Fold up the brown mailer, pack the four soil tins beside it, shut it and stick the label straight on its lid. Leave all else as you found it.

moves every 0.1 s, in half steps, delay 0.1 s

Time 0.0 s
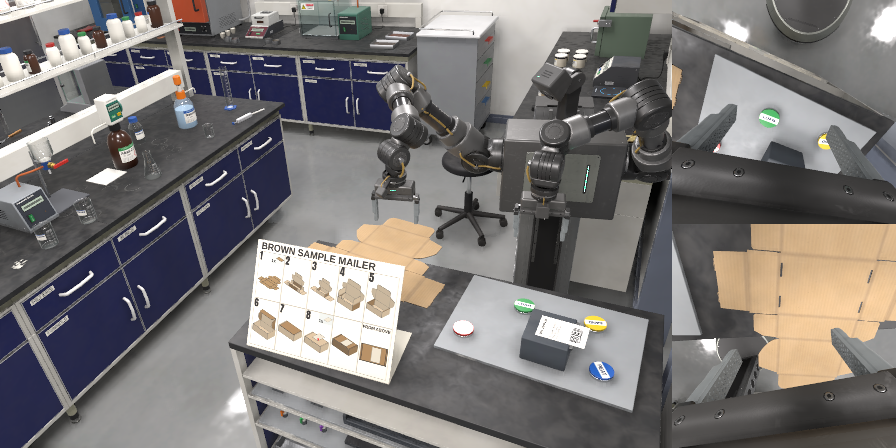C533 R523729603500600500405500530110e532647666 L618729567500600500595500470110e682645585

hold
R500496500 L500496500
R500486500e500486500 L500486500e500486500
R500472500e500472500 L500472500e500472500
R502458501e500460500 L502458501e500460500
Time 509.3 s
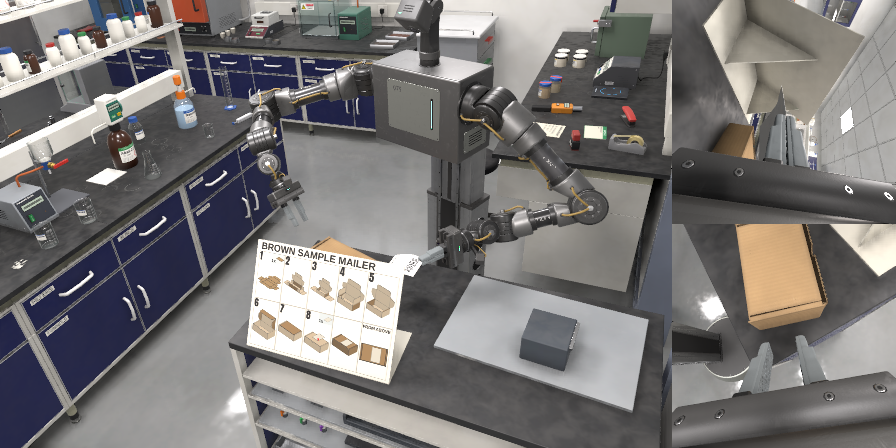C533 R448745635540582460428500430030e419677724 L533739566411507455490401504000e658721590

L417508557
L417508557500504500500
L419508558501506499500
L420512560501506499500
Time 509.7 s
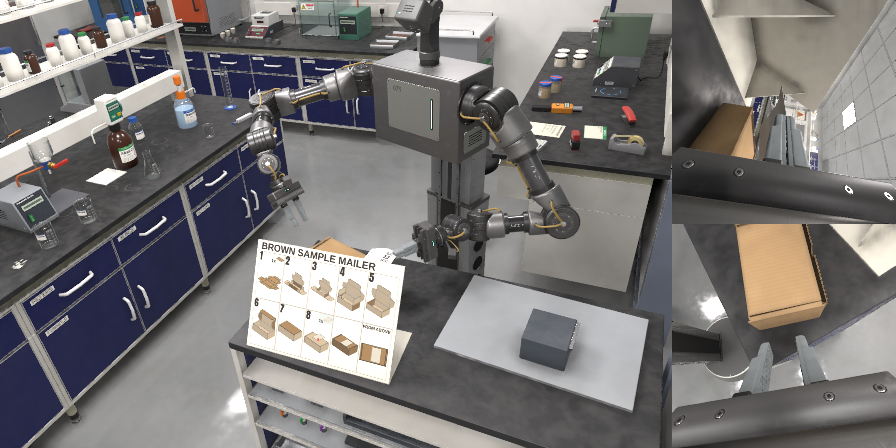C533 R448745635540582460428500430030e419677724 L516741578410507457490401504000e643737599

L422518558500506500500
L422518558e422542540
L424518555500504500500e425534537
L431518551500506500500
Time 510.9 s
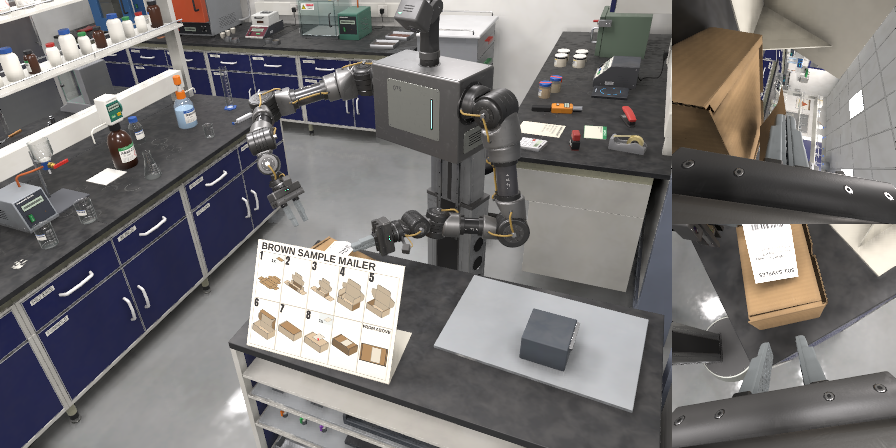C533 R448745635540582460429500430030e419677724 L488748599407508463490401504000e614752615

R504500496 L500500500
R508502491500500503500 L500500500499502501500
R515504484502500504500 L500500500497502503500
R520506478506500505500
R526508472507500507500 L500500500499502504500
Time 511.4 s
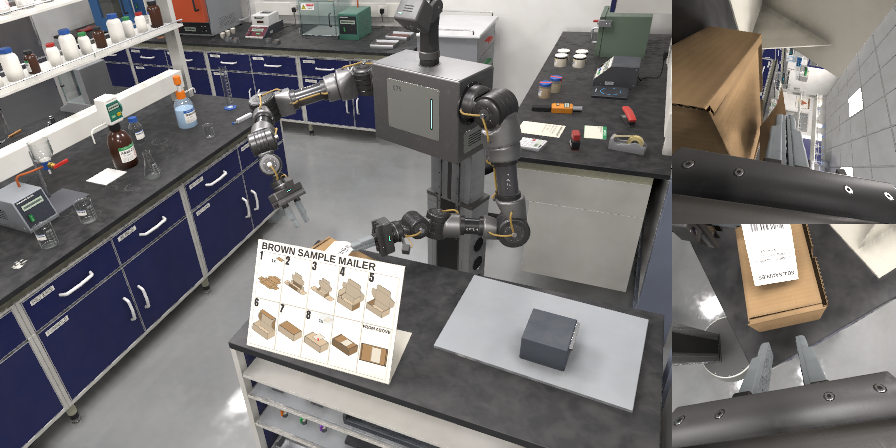C533 R449746634539583460429500430030e419677722 L488748599407507464491401505000e614752615

R527510468507500507500e508494447 L499502501499502504500
R531512466507500507500e509494446 L499502501496502504500
R531512466507500507500 L499502501496504504500
R530512468507500507500 L499502501497504503500
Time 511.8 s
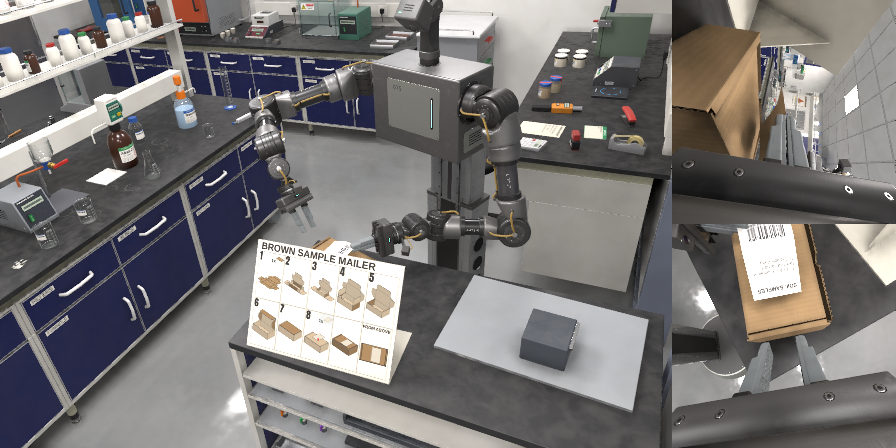C533 R455748627535587464429500430030e421676712 L487748599406503465494400507000e615751614

R530508465506500508500 L497500500497504503500
R531510466507500510500 L499500501497502503500
R530510468509500508500 L500500500496502504500
R527508471507500507500
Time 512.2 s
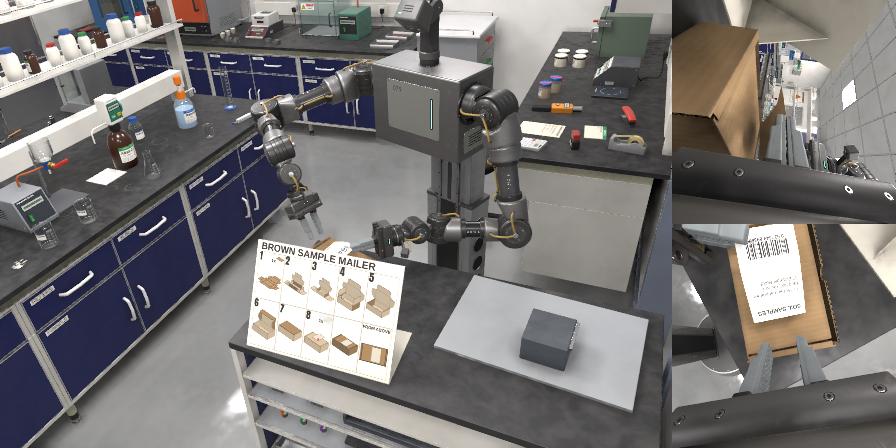C533 R461750620530590469429500430030e424676700 L487748599405501468496401509000e615751613

R523506475506500505500 L499500501497502503500
R516504482
R510502490503500503500 L499500501499502501500
R506502497
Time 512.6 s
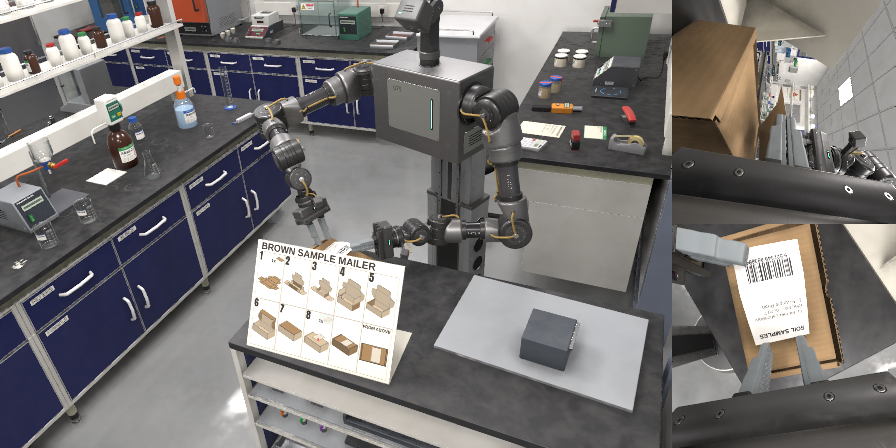C533 R466751615527593473429500430030e428676690 L487749599405498469498401511000e615751612

hold
R500500500
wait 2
R501500499
L500502500499500499500
R503502497 L500504500
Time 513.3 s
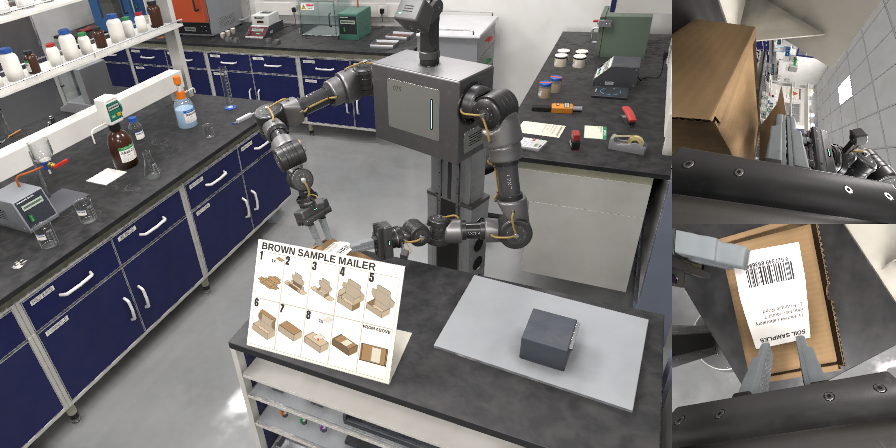C533 R466752614526593474429500430030e429676689 L487748600405498469499401512000e615751612

R504504498 L500504500499500499500
R506508497 L500506500497498497500
R507508495 L500508500
R508508494 L500510500497500497500
